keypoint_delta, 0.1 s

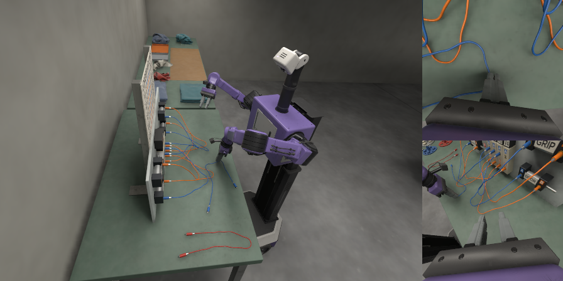R 11 751 1262, -29 67 -69, -92 0 38, 28. L 122 926 950, -24 97 2, 12 0 99, 2. Base. Camera 954, 5 64 77, 100 -8 0

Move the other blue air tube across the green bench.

R500500500 L499511512500500497500500506 B500500500
